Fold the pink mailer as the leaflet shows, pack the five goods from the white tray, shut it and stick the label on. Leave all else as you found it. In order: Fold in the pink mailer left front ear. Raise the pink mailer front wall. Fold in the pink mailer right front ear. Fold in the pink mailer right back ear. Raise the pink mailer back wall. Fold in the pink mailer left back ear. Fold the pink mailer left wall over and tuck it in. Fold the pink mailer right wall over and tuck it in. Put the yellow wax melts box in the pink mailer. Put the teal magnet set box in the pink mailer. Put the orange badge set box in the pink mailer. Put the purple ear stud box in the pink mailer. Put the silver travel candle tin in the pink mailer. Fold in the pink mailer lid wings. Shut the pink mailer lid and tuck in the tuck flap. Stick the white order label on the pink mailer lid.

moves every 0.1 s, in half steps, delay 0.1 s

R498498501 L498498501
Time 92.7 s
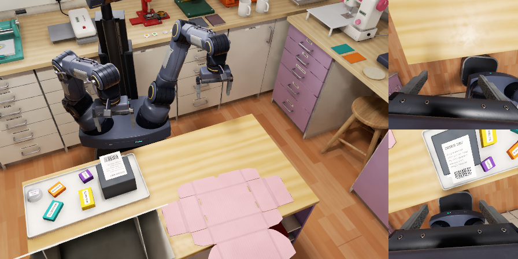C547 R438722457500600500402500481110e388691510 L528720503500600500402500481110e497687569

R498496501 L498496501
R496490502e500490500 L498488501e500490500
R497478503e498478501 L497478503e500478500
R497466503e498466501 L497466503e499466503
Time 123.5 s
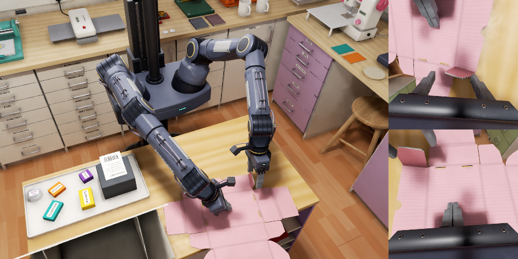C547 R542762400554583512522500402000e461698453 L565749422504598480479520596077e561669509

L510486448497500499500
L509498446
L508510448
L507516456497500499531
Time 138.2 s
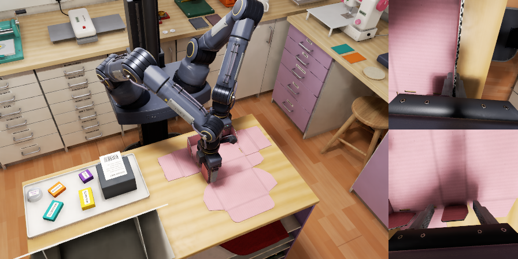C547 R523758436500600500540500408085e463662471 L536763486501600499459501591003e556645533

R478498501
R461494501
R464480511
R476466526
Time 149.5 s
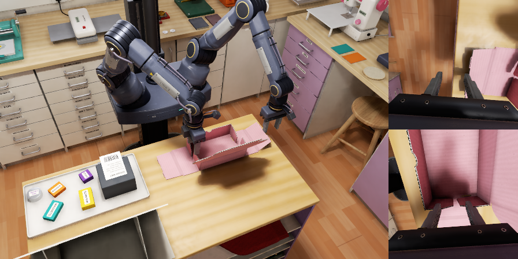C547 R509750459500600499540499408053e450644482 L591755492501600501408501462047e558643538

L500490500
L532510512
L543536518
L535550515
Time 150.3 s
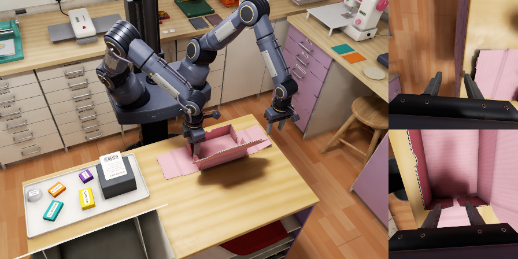C547 R509750459501600499540499408053e450644482 L596761494500600500407500462048e562646537

hold
L497516499
L492530497
L480526494
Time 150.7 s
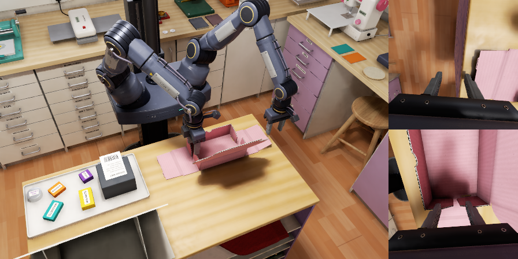C547 R509750459501600499540499408053e450644482 L596763494500600500407500462048e562647537

L469506489
L472482490
L481468491498500505500
L476468491489500531500
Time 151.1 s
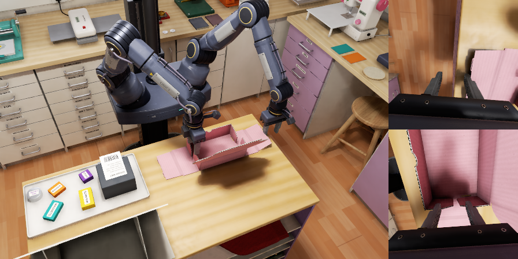C547 R509750459500600499540499408053e450644482 L592762493500600500408500462047e561647535

L471476489477500558500
L466490487470500572500
L458496483469500570500
L454496481477500552500
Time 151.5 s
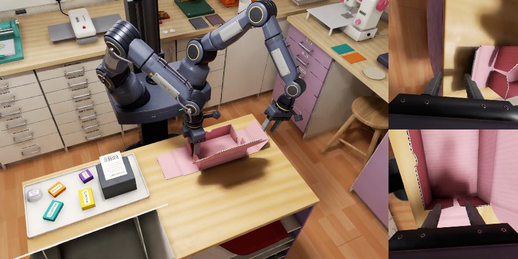C547 R509750459500600499540499408053e450644482 L587759490462591485416459465048e571651543

L454492481484500538500
L452486479487500534500
L447480479487500534500
L443476479486500532500
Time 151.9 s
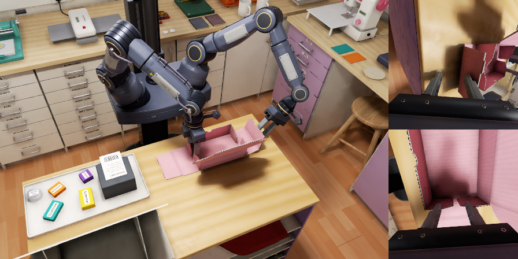C547 R509750459501600499540499408053e450644482 L578757486438574475432433471048e579658545

L442476477488500527500
L443480479493500518500
L447486479497500508500
L451490482
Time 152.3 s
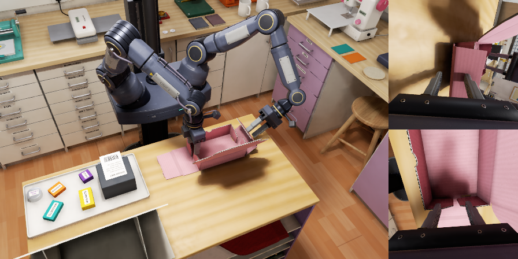C547 R509750459501600499540499408053e450644482 L567752482427561470444421477048e581661546

L453494483502500495500
L459494485506502484500
L464496487512502473500
L469498489516500462500
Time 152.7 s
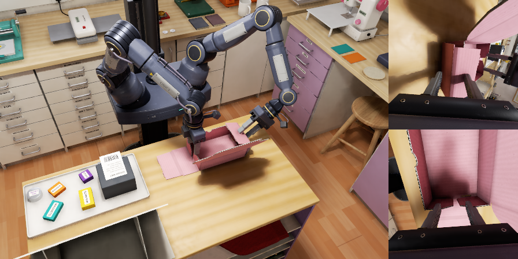C547 R509750459501600499540499408053e450644482 L558751478431566472439425475048e578657545

L474502491519500454500
L480506494523502447500
L485512496523502442494
L493518499522500445500
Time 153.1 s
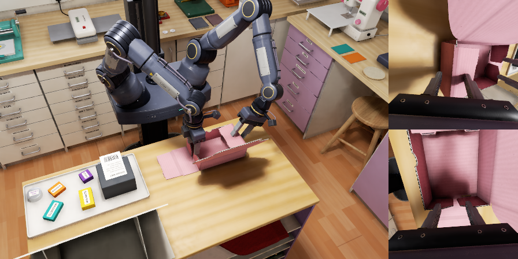C547 R509750459501600499540499408053e450644482 L554751476456588483418453466048e565647541

L500522500518498446483
L507524497503496442500
L513524490484496439473
L517518484461496450500
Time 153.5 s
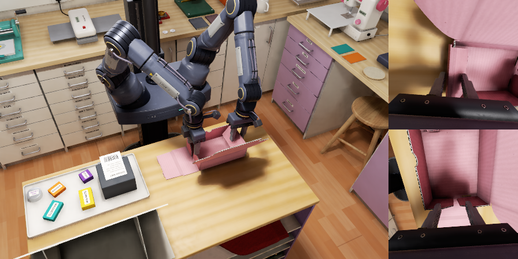C547 R509750459501600499540499408053e450645482 L554756476495599489408491462027e549640535

L517514479444498466493
L515512480436500473500
L513508479437500475491
L511504484456500480500e420524432
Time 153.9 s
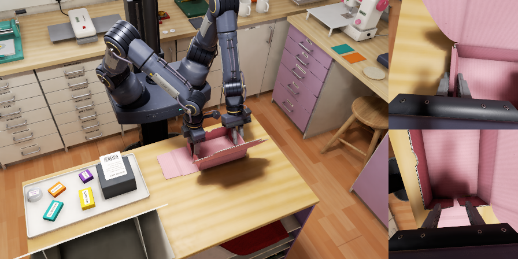C547 R509750459501600499540499408053e450645482 L556757473518586452407499462012e533636532

L506504489480500489500e467520460
L505512491494498496500e491516474
L506520493
L506530493
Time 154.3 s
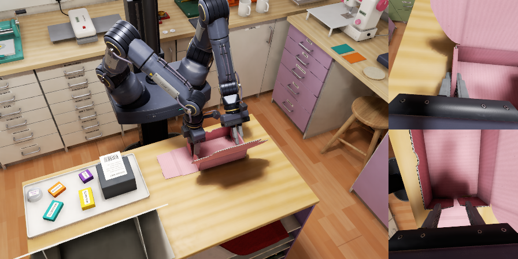C547 R509750459501600499540499408053e450645482 L557757472523577440407499463010e524639525

L504536494
L503540497
L503542497
hold
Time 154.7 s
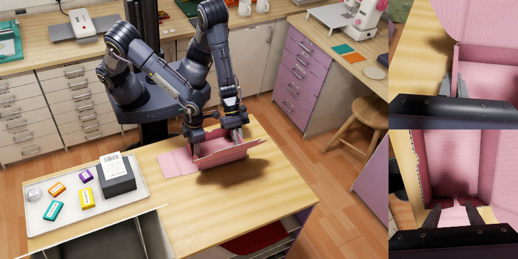C547 R509750459501600500540499408053e450645482 L557760471524576439407500463010e524641521

L503524497
L503520497
hold
hold
R484486498500518500500
